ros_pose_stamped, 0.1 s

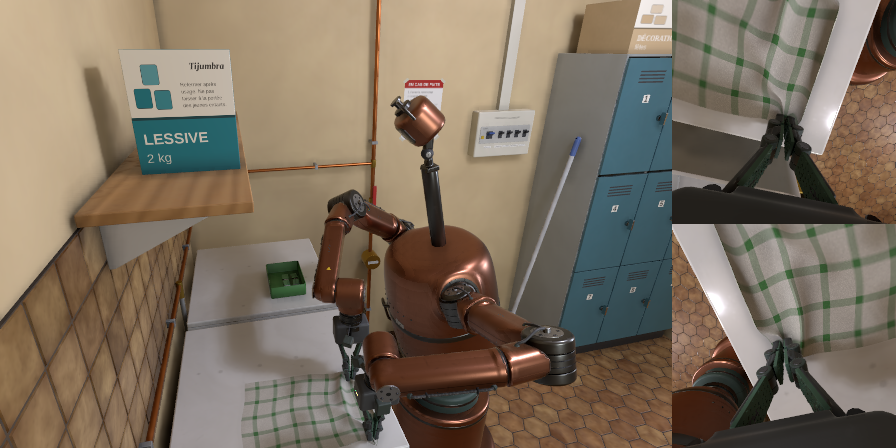R 470 262 21, 1 6 -100, 100 -9 1, 3. L 472 466 21, 1 -10 -99, -100 0 -1, 3. Camera 734 1153 890, -22 -89 -39, -97 24 0
right_pose: {position: {x: 0.4702, y: 0.2618, z: 0.0212}, orientation: {x: -0.739, y: -0.673, z: -0.025, w: 0.018}}
right_gripper: {position: 0.0034}
left_pose: {position: {x: 0.4718, y: 0.4658, z: 0.0215}, orientation: {x: 0.706, y: -0.706, z: 0.039, w: 0.034}}
left_gripper: {position: 0.0032}

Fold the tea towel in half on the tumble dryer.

right_pose: {position: {x: 0.4731, y: 0.2608, z: 0.0168}, orientation: {x: -0.739, y: -0.673, z: -0.023, w: 0.016}}
right_gripper: {position: 0.0061}
left_pose: {position: {x: 0.4722, y: 0.4661, z: 0.0183}, orientation: {x: 0.706, y: -0.707, z: 0.038, w: 0.036}}
left_gripper: {position: 0.0059}
